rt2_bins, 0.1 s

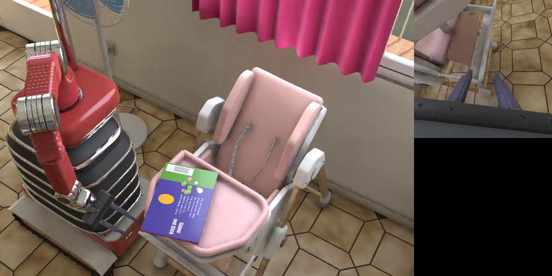R 444 -161 528, 60 32 -73, -2 -91 -42, 52. Camera 1203 -801 2092, -36 56 -75, 84 55 1

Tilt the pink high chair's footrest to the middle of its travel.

0 129 131 119 131 129 126 152
